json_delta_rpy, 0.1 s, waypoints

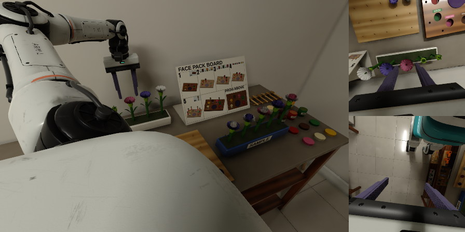R 331 -170 372, 0 0 -100, 0 100 0, 128. L 143 754 206, 0 0 -100, -100 0 0, 59. Base. Head 69 39. Camera 101 80 602, 28 72 -63, 93 -36 0

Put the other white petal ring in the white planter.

{"right": {"position": {"x": 0.0, "y": -0.4, "z": 0.0}}, "left": {"position": {"x": -0.4, "y": -0.5, "z": 20.0}, "rotation": {"roll": -0.2, "pitch": 0.1, "yaw": 0.0}, "grip": 0.52}, "base": {"forward": -0.5, "left": 0.1, "turn_left": 0.0}, "head": {"pan": -0.2, "tilt": 0.0}}
